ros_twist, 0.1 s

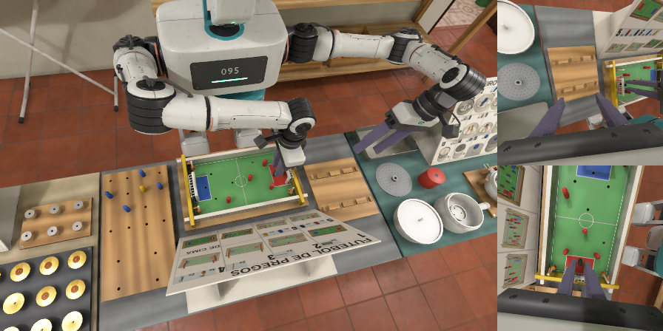R 363 109 53, 0 0 -100, -100 0 0, 20. L 391 363 139, 0 -34 -94, 0 -94 34, 76. Base. Camera 672 -116 747, -43 18 -89, 23 97 8

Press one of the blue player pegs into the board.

right_twist: {linear: {x: -0.007, y: -0.109, z: 0.110}, angular: {x: 0.00, y: 0.00, z: 0.00}}
right_gripper: {position: 0.020}
left_twist: {linear: {x: 0.000, y: 0.000, z: 0.000}, angular: {x: 0.00, y: 0.00, z: 0.00}}
left_gripper: {position: 0.076}
cmd_vel: {linear: {x: 0.000, y: 0.000}, angular: {z: 0.00}}
